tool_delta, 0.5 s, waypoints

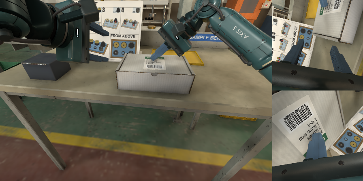R 69 170 458, -62 75 24, -70 -66 26, 0. L -91 102 356, 42 46 78, -5 87 -48, 60. Base. Head 7 36. Camera 263, 0 58 81, 100 0 0

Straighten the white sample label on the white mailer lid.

R506495503501500501500 L500500500500500500500 B500500500
